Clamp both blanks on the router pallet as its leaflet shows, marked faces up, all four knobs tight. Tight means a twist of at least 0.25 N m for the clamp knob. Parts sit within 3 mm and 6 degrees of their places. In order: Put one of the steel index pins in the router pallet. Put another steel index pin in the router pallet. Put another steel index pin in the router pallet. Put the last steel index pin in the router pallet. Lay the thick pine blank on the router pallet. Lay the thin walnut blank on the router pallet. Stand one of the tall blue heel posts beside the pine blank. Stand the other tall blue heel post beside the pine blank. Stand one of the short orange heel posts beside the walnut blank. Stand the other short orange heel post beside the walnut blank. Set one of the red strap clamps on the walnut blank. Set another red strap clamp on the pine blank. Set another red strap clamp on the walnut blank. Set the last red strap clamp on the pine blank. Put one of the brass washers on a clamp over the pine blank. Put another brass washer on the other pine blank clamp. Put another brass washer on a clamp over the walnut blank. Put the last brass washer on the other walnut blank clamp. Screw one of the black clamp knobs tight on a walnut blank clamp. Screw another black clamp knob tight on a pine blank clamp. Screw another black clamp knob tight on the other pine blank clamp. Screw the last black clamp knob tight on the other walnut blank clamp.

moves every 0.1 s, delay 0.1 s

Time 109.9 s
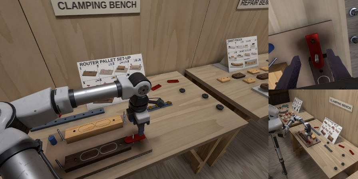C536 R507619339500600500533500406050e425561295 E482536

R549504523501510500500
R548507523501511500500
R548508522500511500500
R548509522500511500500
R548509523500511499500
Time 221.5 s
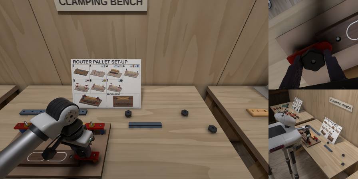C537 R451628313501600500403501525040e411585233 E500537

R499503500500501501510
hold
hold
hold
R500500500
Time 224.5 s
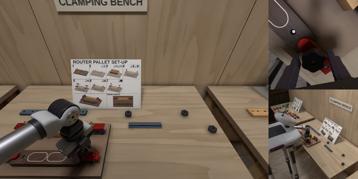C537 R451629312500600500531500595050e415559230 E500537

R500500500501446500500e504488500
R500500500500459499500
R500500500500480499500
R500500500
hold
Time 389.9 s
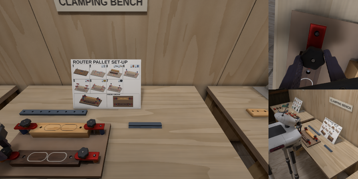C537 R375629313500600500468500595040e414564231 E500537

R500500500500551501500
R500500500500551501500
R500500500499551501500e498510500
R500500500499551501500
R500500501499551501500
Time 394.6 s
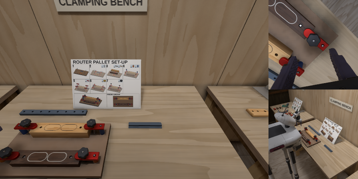C537 R375601313500600500442500419060e414561233 E500537

hold
hold
hold
hold
hold
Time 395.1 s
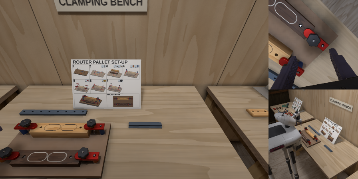C537 R375601313500600500442500419060e414561233 E500537

done
